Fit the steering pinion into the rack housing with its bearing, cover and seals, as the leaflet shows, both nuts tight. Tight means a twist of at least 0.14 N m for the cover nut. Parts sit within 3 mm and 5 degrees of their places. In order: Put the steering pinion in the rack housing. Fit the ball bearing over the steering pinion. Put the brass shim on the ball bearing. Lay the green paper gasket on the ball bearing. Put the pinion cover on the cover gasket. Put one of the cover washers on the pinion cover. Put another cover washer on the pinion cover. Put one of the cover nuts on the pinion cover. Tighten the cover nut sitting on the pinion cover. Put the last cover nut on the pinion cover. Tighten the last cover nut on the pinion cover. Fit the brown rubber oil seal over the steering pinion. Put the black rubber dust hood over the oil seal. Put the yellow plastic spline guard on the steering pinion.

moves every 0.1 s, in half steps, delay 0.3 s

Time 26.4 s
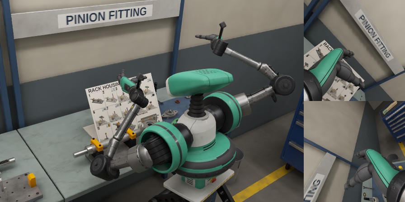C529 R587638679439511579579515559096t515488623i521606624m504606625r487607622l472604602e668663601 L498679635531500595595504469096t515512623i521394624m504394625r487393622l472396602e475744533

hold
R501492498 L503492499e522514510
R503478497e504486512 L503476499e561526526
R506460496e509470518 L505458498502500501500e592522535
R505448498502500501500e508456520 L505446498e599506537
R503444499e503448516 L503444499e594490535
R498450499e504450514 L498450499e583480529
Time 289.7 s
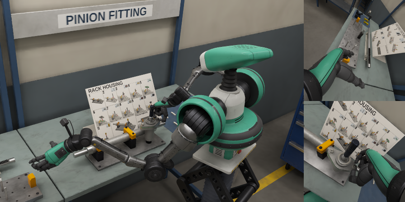C529 R532738627490599491430500571012t517527606i518566608m506543574r490541566l479539560e597681687 L409732538433548557549470582096t515512623i521394624m504394625r487393622l472396602e528743538

hold
hold
R501500518e514490508
R501498531
R496498518
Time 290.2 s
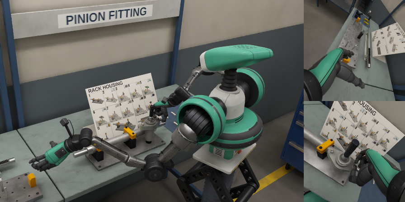C529 R532738627490599491430500571012t517527606i518566608m506543574r490541566l479539560e597681687 L409731538433548557549470582096t515512623i521394624m504394625r487393622l472396602e528743538

R486498492
R475500478
R473500477
R495500482
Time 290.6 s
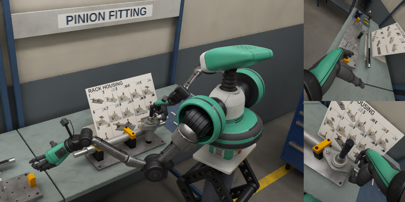C529 R532738630490599491430500571013t517526607i518566608m506543574r490541566l479539560e600680688 L409731538433548557549470582096t515512623i521394624m504394625r487393622l472396602e528743538

R523500493
R529500518
R515498540
R496498524
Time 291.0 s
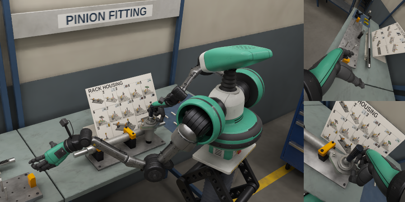C529 R529738626490599491430500571012t517527606i518566608m506543574r490541566l479539560e595680685 L409732538433548557549470582096t515512623i521394624m504394625r487393622l472396602e528743538

R484500493e484494491
R473500477
R471500476
R495500482
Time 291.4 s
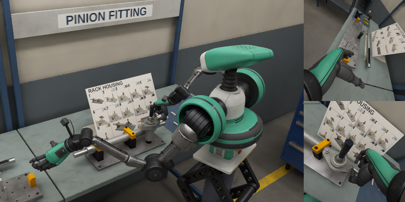C529 R532738630490599490430500571013t517527607i518566608m506543574r490541566l479539560e600680688 L410731538433548557549470582096t515512623i521394624m504394625r487393622l472396602e528743538

R524500491
R529498518
R515498540
R496500524
